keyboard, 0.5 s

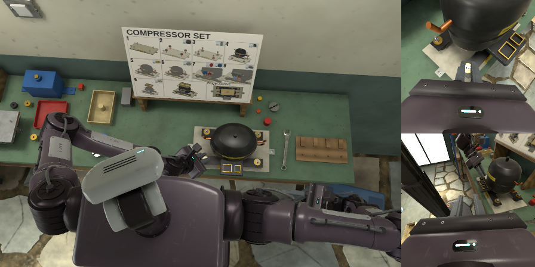R 274 1149 171, -88 40 23, 26 0 97, 24. L 17 1282 338, 53 76 37, 57 0 -82, 12. Base. Camera 1339, 0 95 32, 100 0 0

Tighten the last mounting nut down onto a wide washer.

L> a1 e20 x12
